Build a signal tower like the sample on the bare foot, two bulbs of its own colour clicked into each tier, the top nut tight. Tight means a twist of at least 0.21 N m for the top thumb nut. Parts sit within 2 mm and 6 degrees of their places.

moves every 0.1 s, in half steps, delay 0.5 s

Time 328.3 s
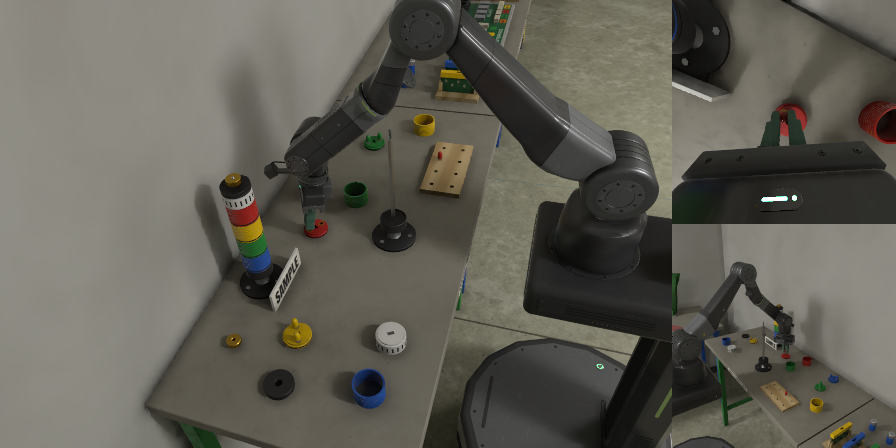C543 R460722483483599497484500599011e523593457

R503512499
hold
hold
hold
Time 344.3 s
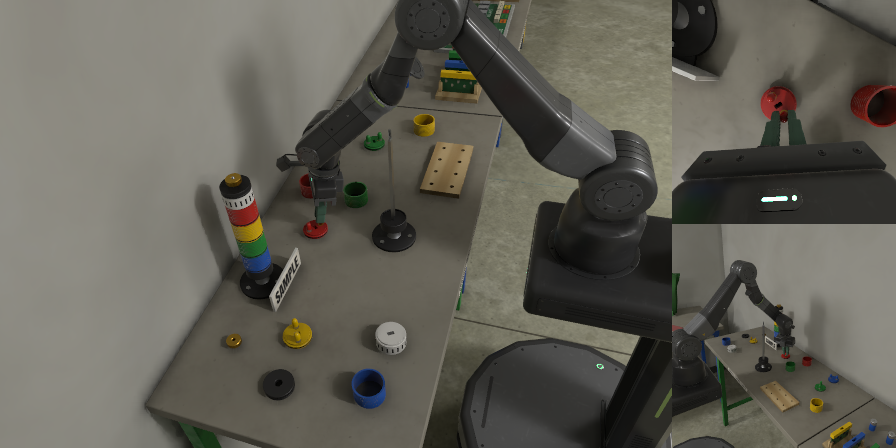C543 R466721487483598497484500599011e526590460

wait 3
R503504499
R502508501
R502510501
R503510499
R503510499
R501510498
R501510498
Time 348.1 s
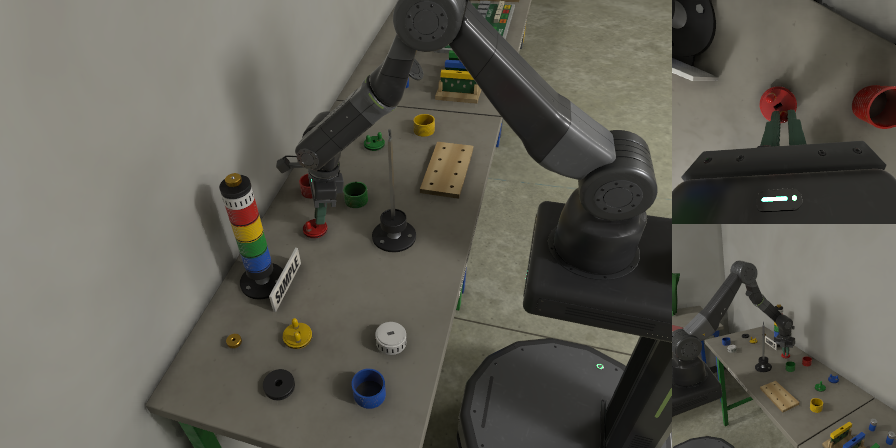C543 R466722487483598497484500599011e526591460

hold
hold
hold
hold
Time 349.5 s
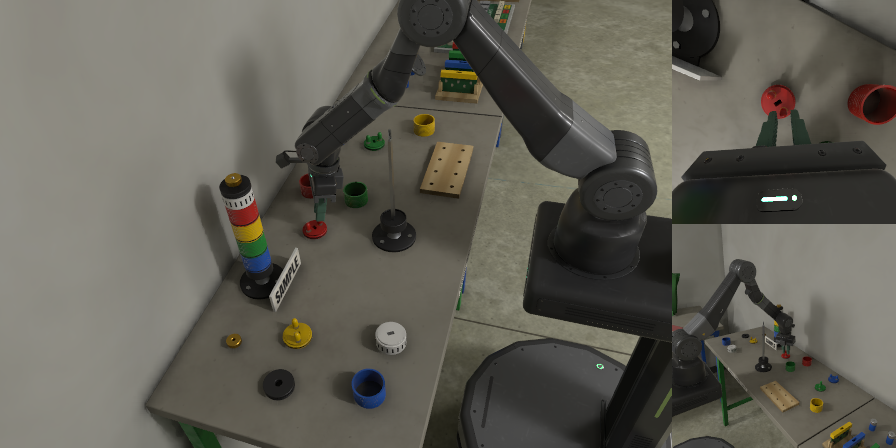C543 R467715489483598497485500599019e531586460

R535478539499536493500
R531480535499536493500
R528482532500536496505
R526486531500536496500
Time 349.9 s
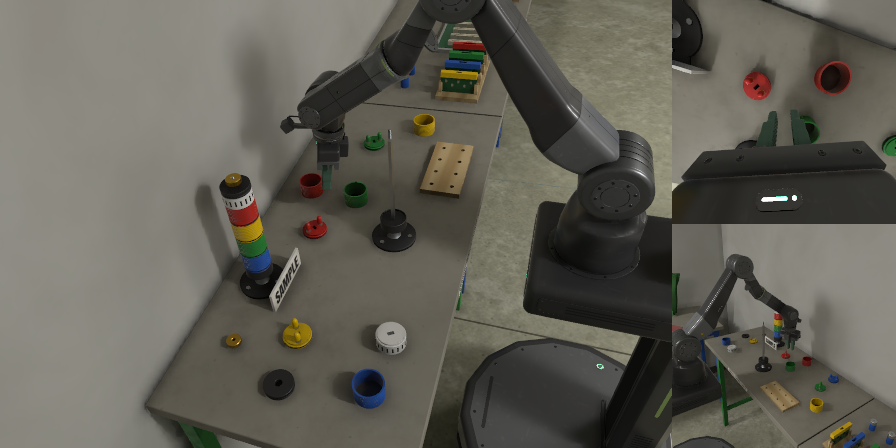C543 R474703502488599499501501600019e538581465

R525488528498536495506
R521490527498534495500
R520492528498534495504
R520496530498536495500
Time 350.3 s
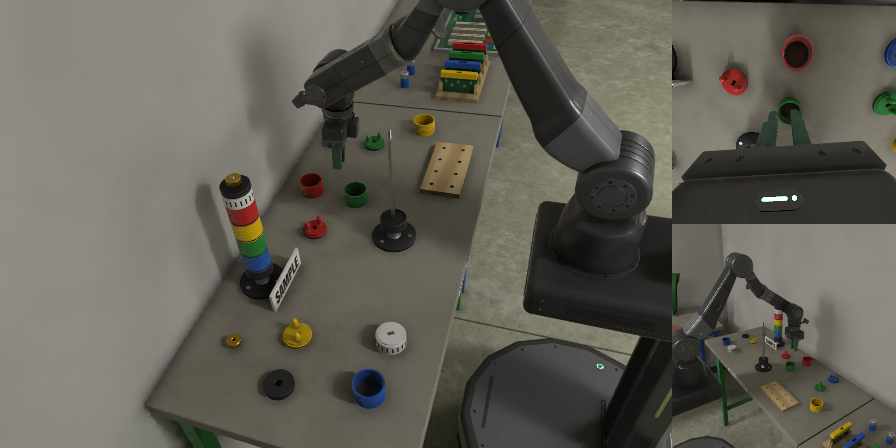C543 R481698511493600501528501596019e542579468

R519498532498536495504
R516498533496534494500
R515498535494534493504
R513498534494534493500
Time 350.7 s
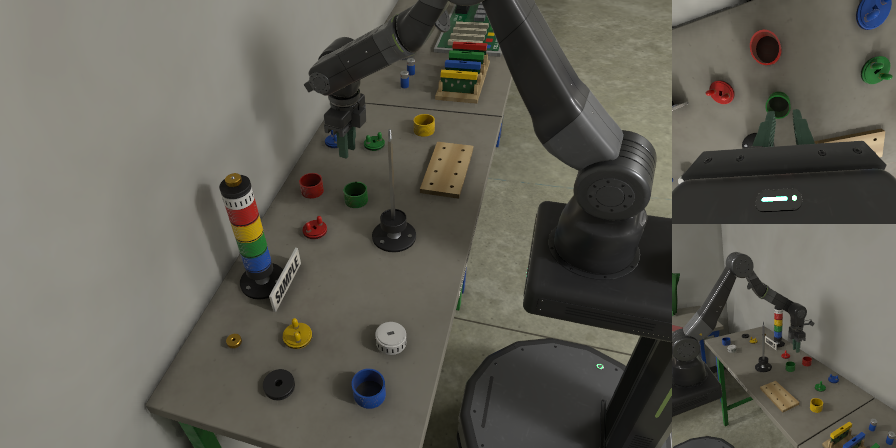C543 R486696518497600501553501585029e543579471

R514498532494534493504
R513500530492534494500
R512500527491534496504
R511500524491534496500
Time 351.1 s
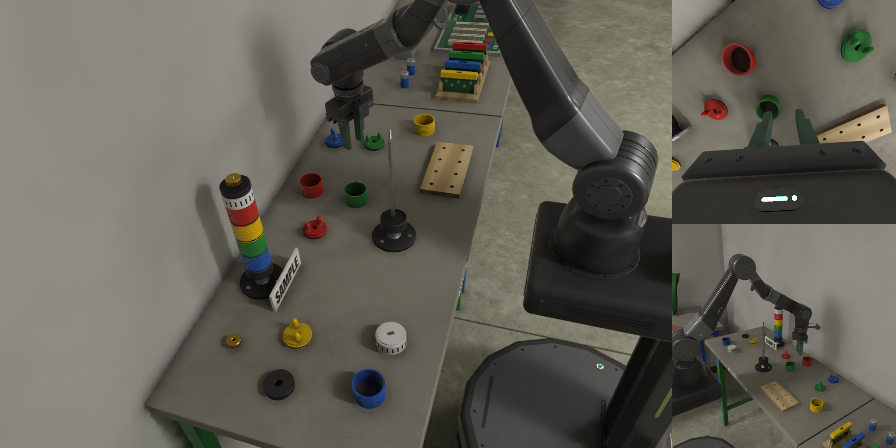C543 R490696525502600498574500567037e543582476

R511498524491534496504
R509498524488534497500
R509498526488534497504
R507498525490534498500
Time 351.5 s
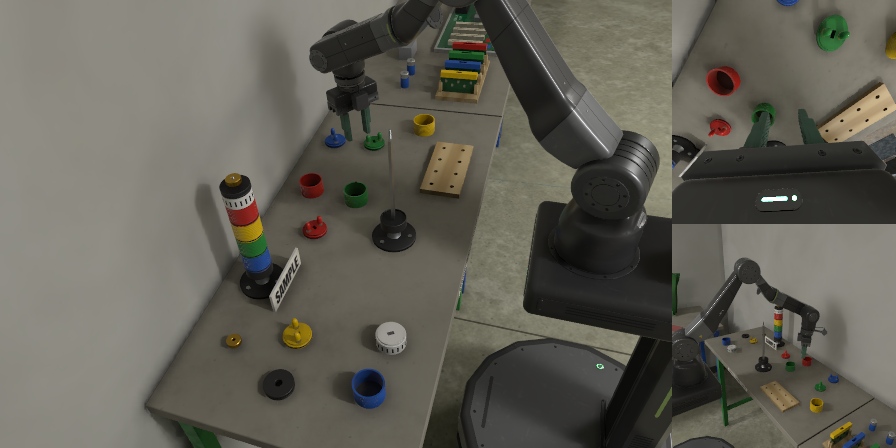C543 R492696533505599491589500545045e542586483

R505498524489534500504
R504496526489534500500
R504498526491534500504
R501498527490534502500
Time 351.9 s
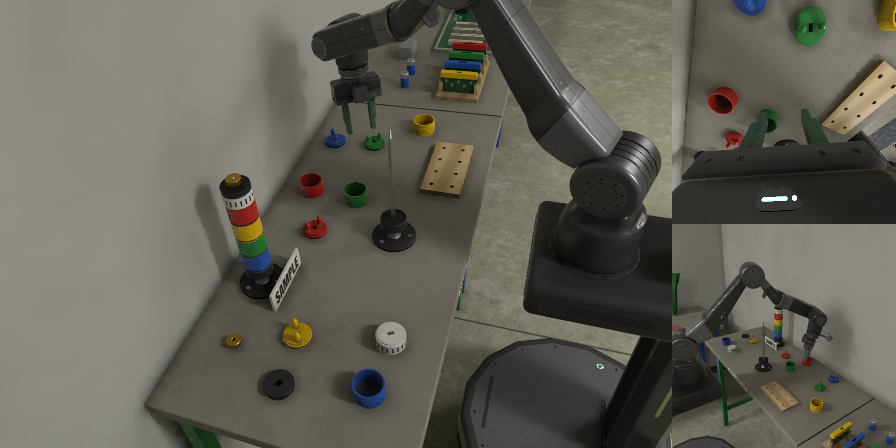C543 R494696539504598481598500520053e542589489

R499496528491534505504
R497498532491534507500
R496502533491534507504
R494506534491534507500
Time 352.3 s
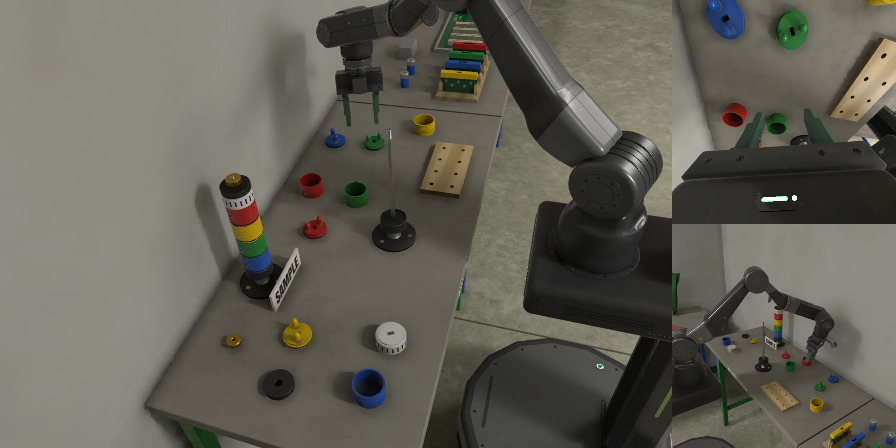C543 R495696545499596473600499494061e544593496

R488508532490532509504
R484510532490532509500
R484510532490534509504
R483514530489534510500
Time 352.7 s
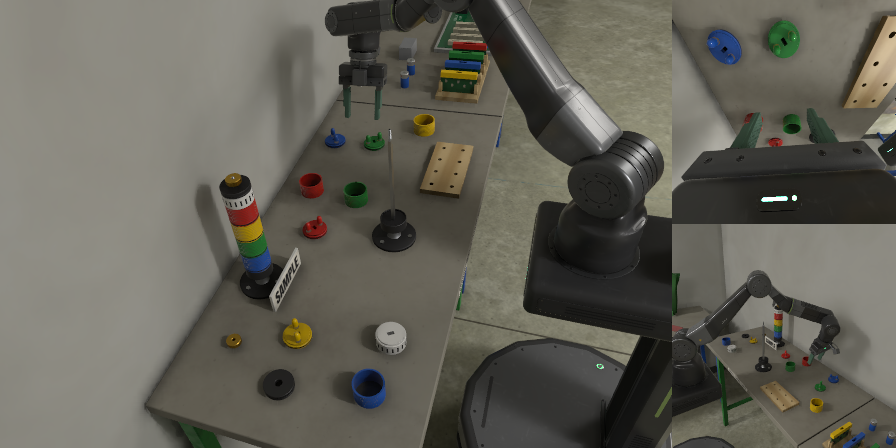C543 R494696553486593467593501464069e546596502

R481516529489532510500
R478520525489532510500
R474520524491532511500
R473522521491532511500
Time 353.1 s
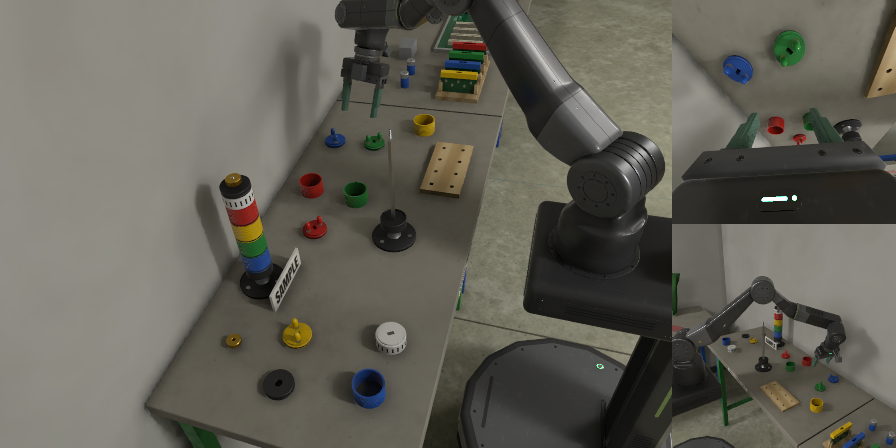C543 R491698560474590465583502444077e547602509

R472524519489532510500
R470530513488532512500
R467534510490532513500
R466546507493530512500
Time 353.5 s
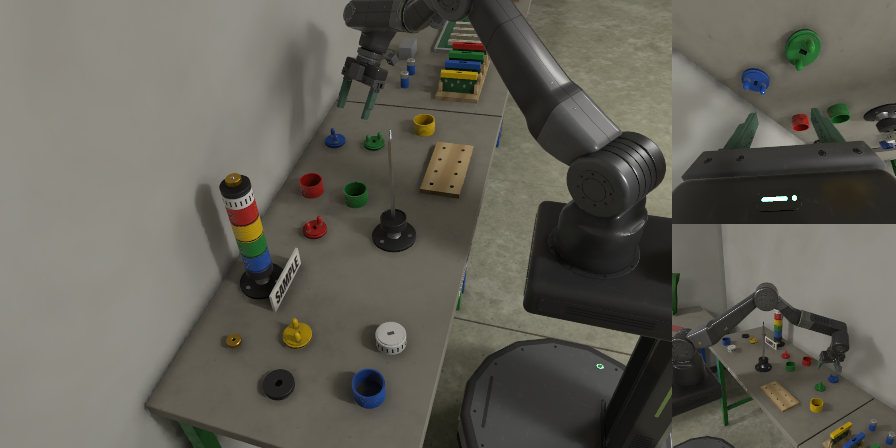C543 R486702566458584466566502425077e548607514

R467554505498528510500
R474546504499520508500
R484526502499512506500
R494512499501506503500
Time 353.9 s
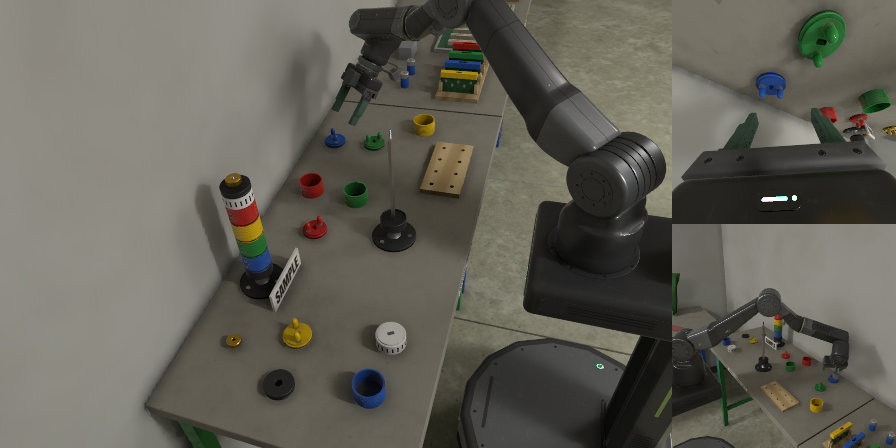C543 R480709571444577471546500411077e548612517

hold
hold
hold
hold
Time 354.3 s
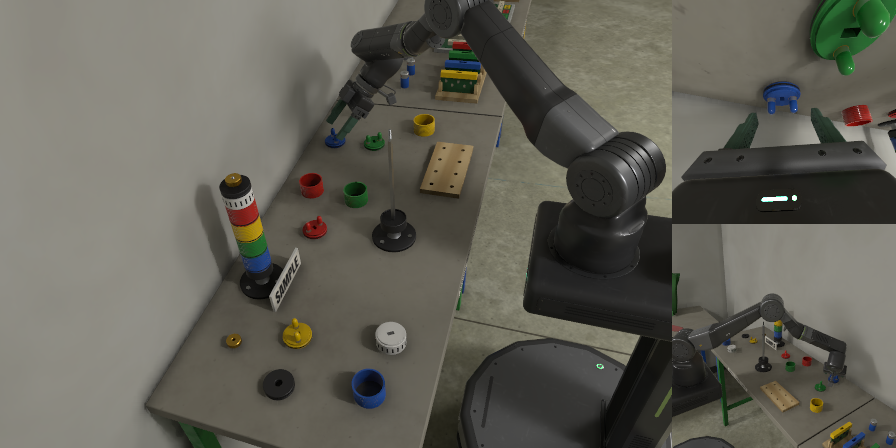C543 R473719572434572479529499404077e546618519

hold
R500496496
hold
hold
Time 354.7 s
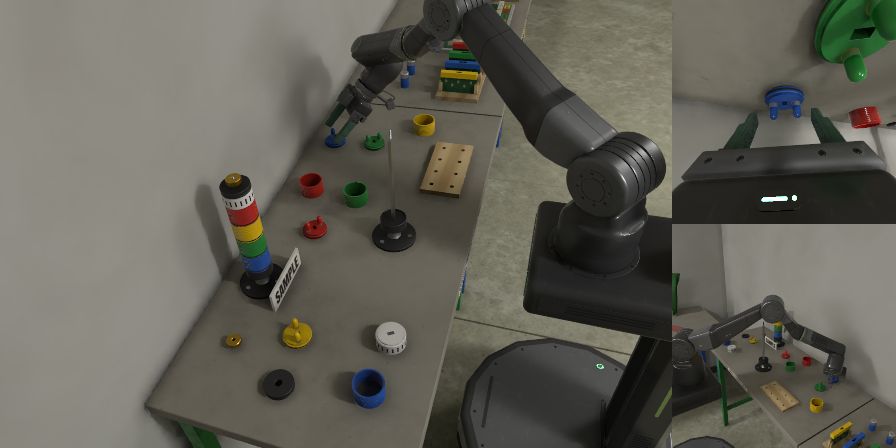C543 R473721572433572481528500404077e546618519

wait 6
R501500498500500500503
R502504496500500500496
R502508496
R502512496500500500494
R502514496
R501514498
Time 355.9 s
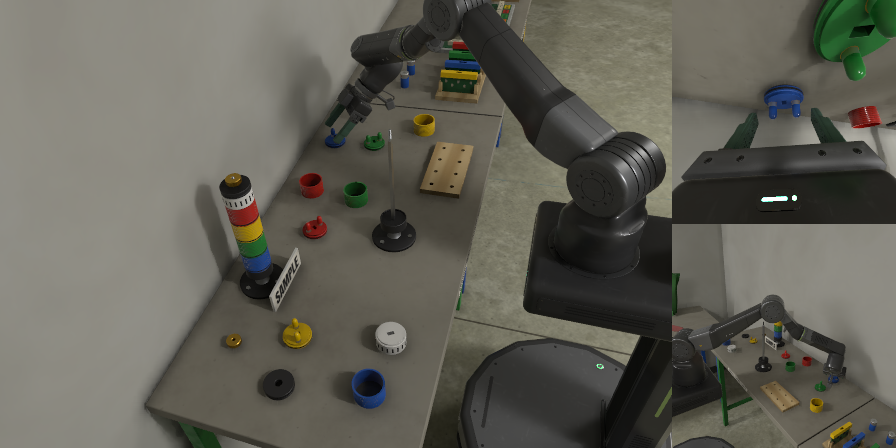C543 R472721572433572481528500404077e546618519

R501512498
R501506498
R501500498
R501498498500500500480
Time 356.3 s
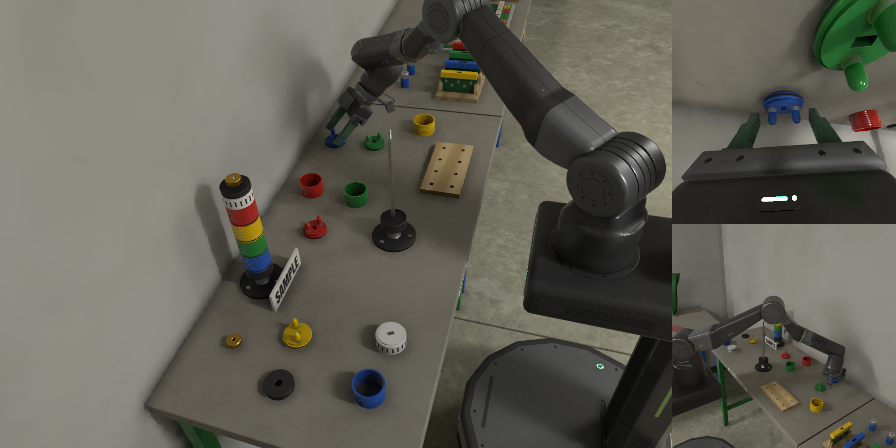C543 R473723572433572480528500404071e545620519

hold
hold
hold
hold
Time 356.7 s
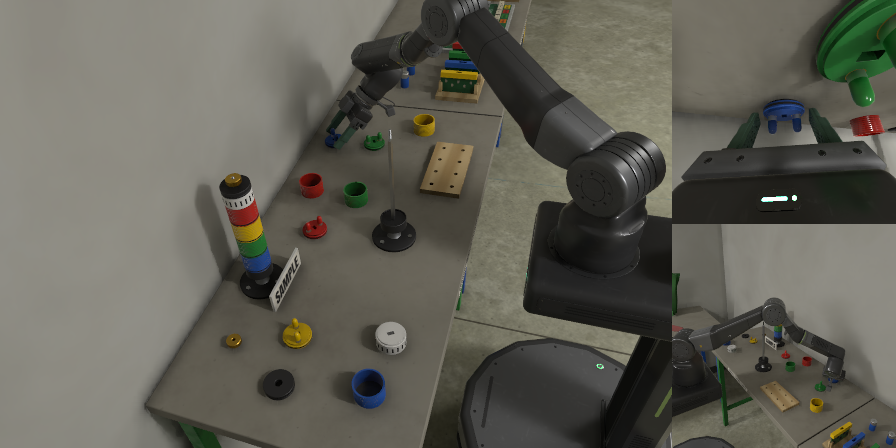C543 R472726572433572480528500404071e545621520

hold
R503498497500500500490
R503498497500500500490
R501498498502500501490
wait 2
R501494498
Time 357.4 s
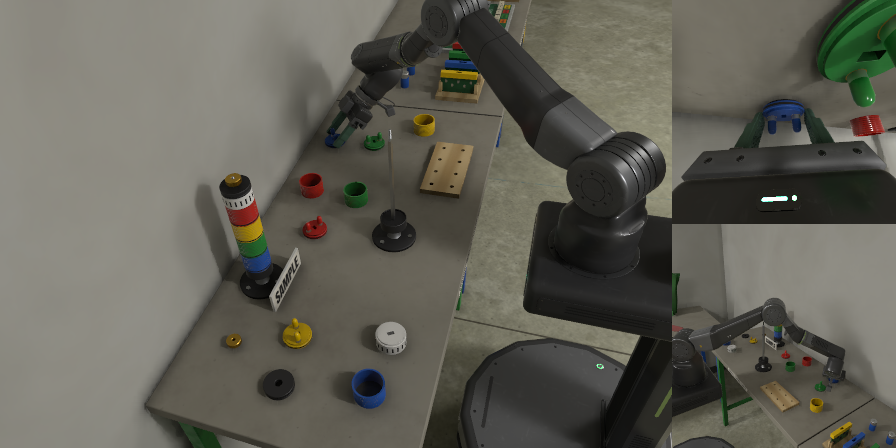C543 R472726572434572480528499404057e545621520

R501488498
R499476497
R500460496
R503432493
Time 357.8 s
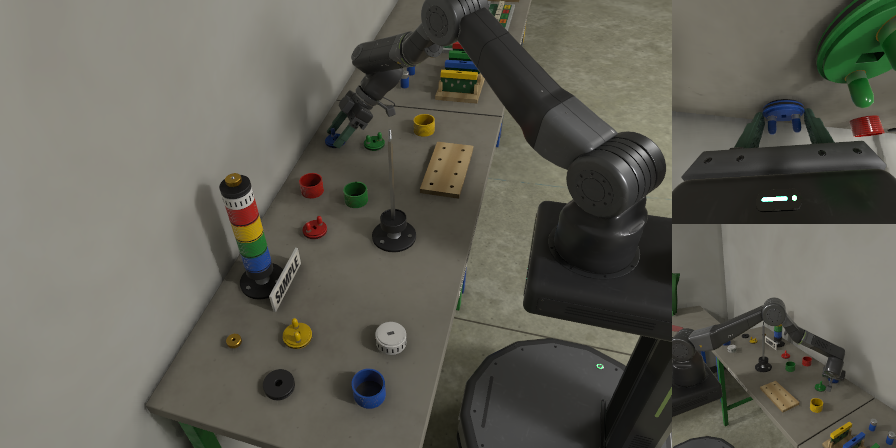C543 R473726572433572481528500404057e545621520

R509408489500498500500
R522404479498494499500
R533408473500490500500
R539412467500486500500
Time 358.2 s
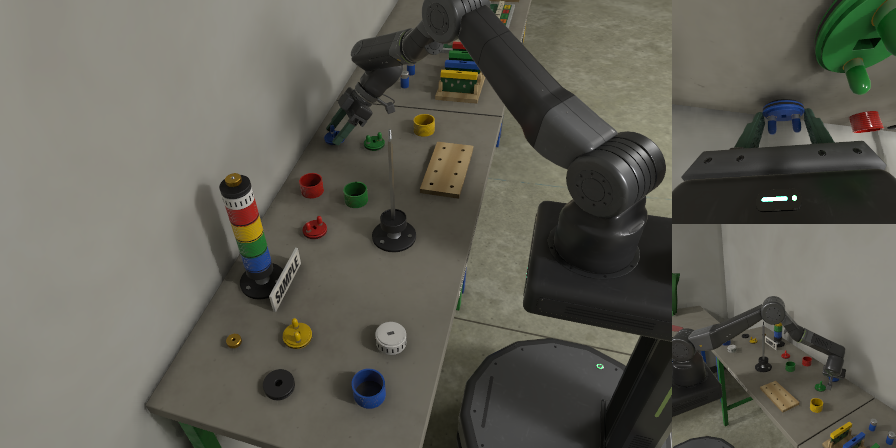C543 R472721572433572481528500404057e545618519

R540414458500484500500
R538420449500482500500
R535424439498482499500
R533430434498480499500
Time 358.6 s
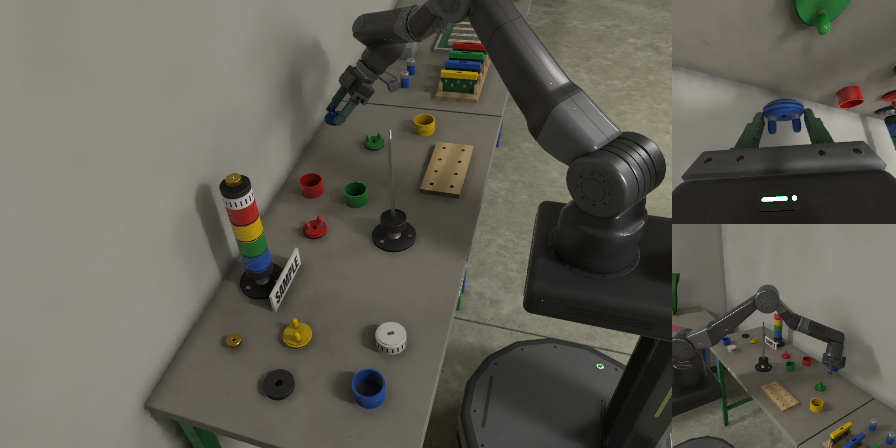C543 R477701568434572478531500405057e551603513

R533436429500476500500
R533440425500476500500
R532442420498476499500
R532444416498474499500
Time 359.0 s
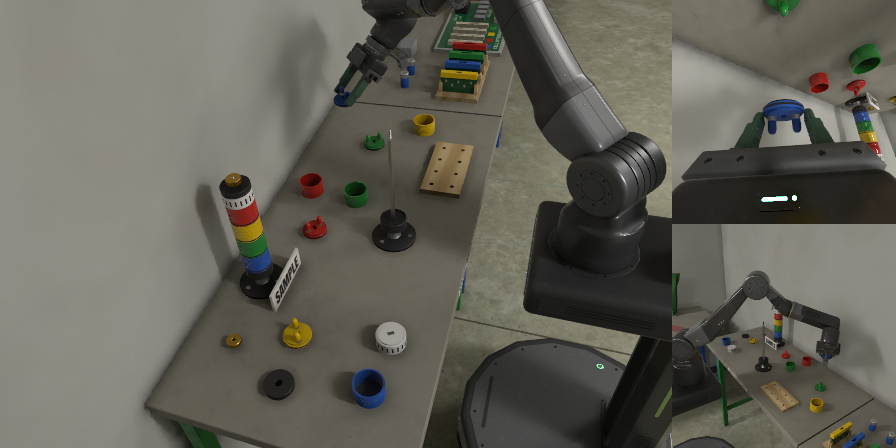C543 R485683558437572470543500410057e558590504

R532448411500472500500
R533452410500472500500
R535456409500470500500
R535460409498470499500
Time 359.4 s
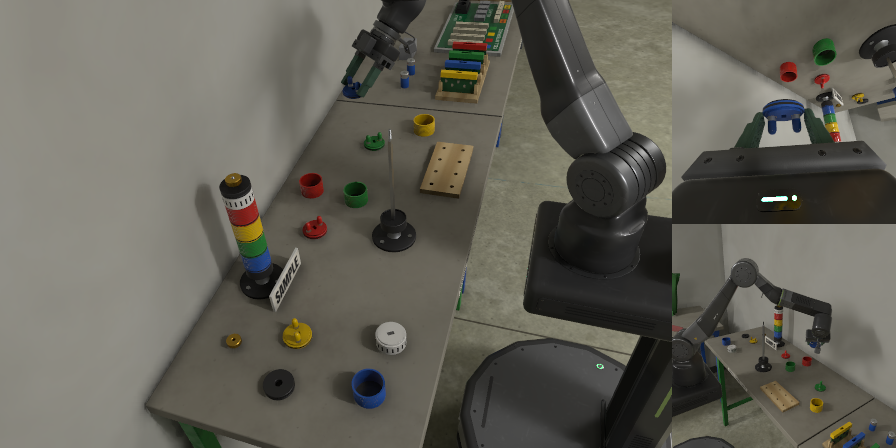C543 R492670542443572460558500418057e563579494

R534464408498470499500
R533468405500468500500
R534472406500468500500
R535478404500468500500
